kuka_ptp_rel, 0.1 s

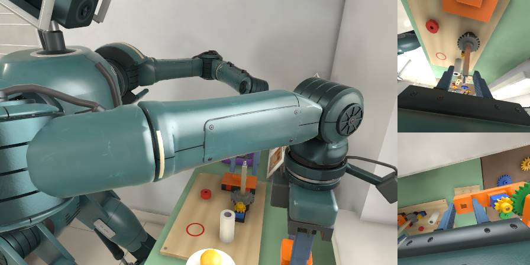R joints 111 35 -108 78 -72 88 -139, 541 -208 934, 0 0 -100, 0 -100 0, 39. L joints 86 50 -88 109 106 -64 142, 434 101 858, -1 -52 -85, 100 -3 0, 45. Torso joints 278. Base. Camera 483 -530 1253, -23 88 -42, 97 25 0

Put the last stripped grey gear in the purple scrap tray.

R: GRIP(29.4)
L: PTP_REL {A1 -1.13, A2 0.18, A3 -0.36, A4 -0.15, A5 -0.55, A6 1.10, A7 -0.32}
